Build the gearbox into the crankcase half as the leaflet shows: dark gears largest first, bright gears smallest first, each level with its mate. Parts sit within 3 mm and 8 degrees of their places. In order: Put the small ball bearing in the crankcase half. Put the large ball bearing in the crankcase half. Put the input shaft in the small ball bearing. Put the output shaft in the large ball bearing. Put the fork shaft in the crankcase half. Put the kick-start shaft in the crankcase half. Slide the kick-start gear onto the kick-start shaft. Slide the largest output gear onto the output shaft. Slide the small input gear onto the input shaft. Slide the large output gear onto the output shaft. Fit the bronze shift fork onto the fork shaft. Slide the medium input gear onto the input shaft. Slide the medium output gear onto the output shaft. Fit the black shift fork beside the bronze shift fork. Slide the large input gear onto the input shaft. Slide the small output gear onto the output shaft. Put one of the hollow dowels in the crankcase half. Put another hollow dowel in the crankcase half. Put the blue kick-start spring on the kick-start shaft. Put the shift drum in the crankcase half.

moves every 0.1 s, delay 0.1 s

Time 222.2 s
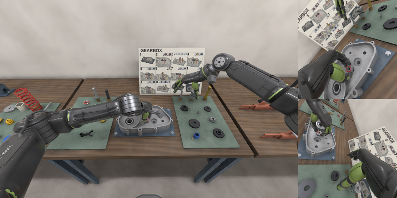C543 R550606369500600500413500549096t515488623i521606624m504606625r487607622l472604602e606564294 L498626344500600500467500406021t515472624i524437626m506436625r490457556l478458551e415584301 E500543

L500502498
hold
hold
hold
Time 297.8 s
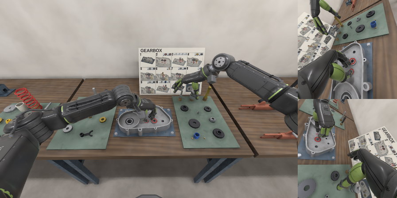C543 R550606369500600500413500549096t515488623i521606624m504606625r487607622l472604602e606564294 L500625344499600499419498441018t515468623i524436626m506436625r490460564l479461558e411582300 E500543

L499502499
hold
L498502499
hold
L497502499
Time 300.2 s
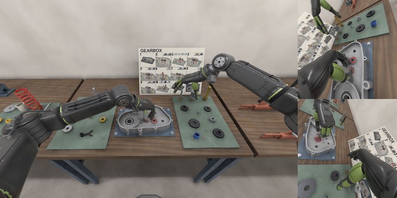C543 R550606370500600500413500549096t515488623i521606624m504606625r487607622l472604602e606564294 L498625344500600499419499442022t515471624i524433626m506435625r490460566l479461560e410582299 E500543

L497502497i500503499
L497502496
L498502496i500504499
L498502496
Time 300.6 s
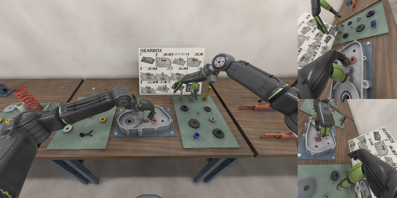C543 R550606370500600500413500549096t515488623i521606624m504606625r487607622l472604602e606564294 L498625344499600499419499441022t515471624i524434625m506435625r490460566l479461560e409582299 E500543

Le499497500
Li500499500
hold
hold
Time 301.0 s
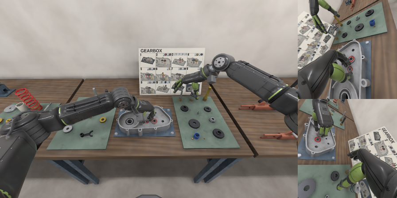C543 R550606369500600500413500549096t515488623i521606624m504606625r487607622l472604602e606564294 L498626343499600499419498441021t515471624i524436625m506435625r490460566l479461560e409582299 E500543

hold
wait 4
L499497498
L499495498
L500495499
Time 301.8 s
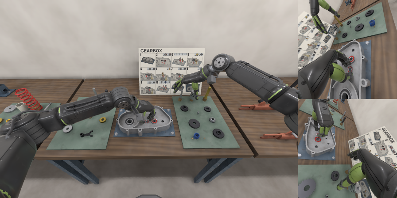C543 R550606369500600500413500549096t515488623i521606624m504606625r487607622l472604602e606564294 L498626342499600499419498441021t515471624i524435625m506435625r490460566l479461560e409582299 E500543

L501496500
L503498499
L503500499
L501502499
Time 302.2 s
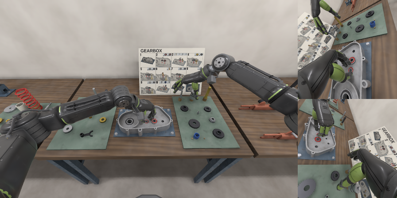C543 R550606369500600500413500549096t515488623i521606624m504606625r487607622l472604602e606564294 L499625343499600499419498441021t515471624i524435625m506435625r490460566l479461560e409581299 E500543

L500502499
L500502499
L500502499
L499502500i500499501
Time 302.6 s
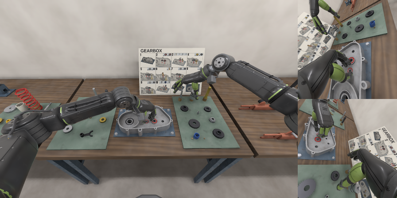C543 R550606369500600500413500549096t515488623i521606624m504606625r487607622l472604602e606564294 L499626343499600499419498441021t515471624i524436625m506435625r490460566l479461560e410582299 E500543

L499502500
L499502499i500498501
L500500498
L499500498
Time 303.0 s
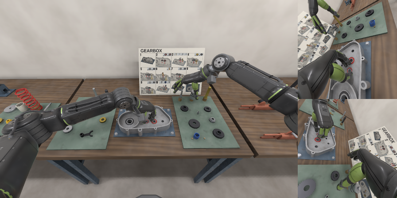C543 R550606369500600500413500549096t515488623i521606624m504606625r487607622l472604602e606564294 L499627343499600499419498441021t515471624i524435626m506435625r490460566l479461560e410583299 E500543

L499500499
hold
hold
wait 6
L499490500500499500500
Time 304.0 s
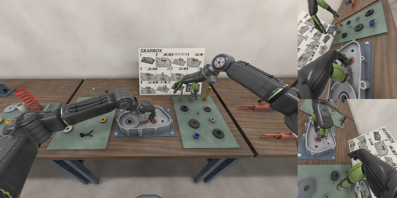C543 R550606369500600500413500549096t515488623i521606624m504606625r487607622l472604602e606564294 L499627343499600499419498441022t515471624i524435626m506435625r490460566l479461560e410583299 E500543

L497480501501497499500
L493472503501494499500
L487469505501492499500t500506500i500494500m500494500
L477475512500491499500t500507500
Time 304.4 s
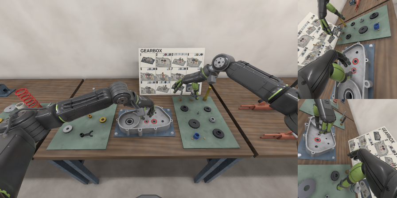C543 R550606369500600500413500549096t515488623i521606624m504606625r487607622l472604602e606564294 L497618344500600500423500436022t515471624i524435626m506435625r490460566l479461560e409580299 E500543

L469485518500492500500
L465490520500492500500
L463491520500492500500
L462490519500492500500e484490491
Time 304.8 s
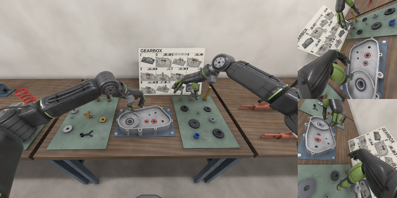C543 R550606369500600500413500549096t515488623i521606624m504606625r487607622l472604602e606564294 L483612352500600500432500427034t515478624i524429626m506429625r490460566l479461560e402576297 E500543

L463490519500492500500
L464492519500492500500
L463493520500491500500
L463493519500491500500
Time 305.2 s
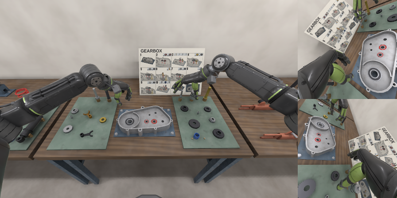C543 R550606369500600500413500549096t515488623i521606624m504606625r487607622l472604602e607564294 L467609361500600500441500419034t515478624i524429626m506429625r490460566l479461560e396572293 E500543

L463493519501492501500
L463493519500492501500
L464492520500492500500
L463491520501492500500
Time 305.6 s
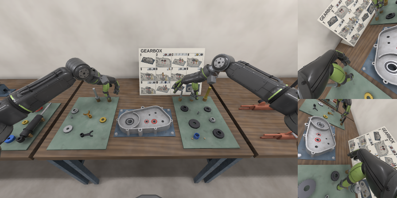C543 R550606369500600500413500549096t515488623i521606624m504606625r487607622l472604602e607564294 L451606370500600499452500412034t515478624i524429626m506429625r490460566l479461560e393571290 E500543

L462490518501492500500
L462490518500491500500e498491500
L463492519500492501500
L464496521500495501500
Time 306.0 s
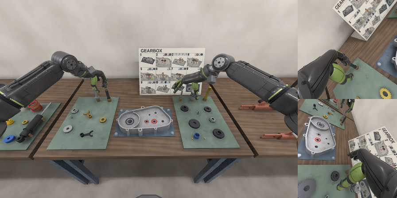C543 R550606369500600500413500549096t515488623i521606624m504606625r487607622l472604602e607564294 L434602379500600500464500407034t515478624i524429626m506429625r490460566l479461560e391568289 E500543

L466501522
L473504517
L482505511501500500500
L491506506
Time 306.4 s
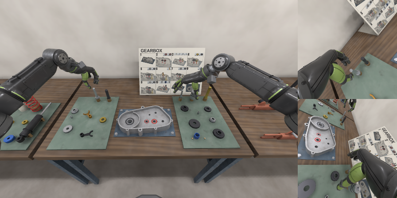C543 R550606369500600500413500549096t515488623i521606624m504606625r487607622l472604602e607564294 L421603387500600499467499406034t515478624i524429626m506429625r490460566l479461560e394566292 E500543

L499506502
L502504499
L501501499
L500499499
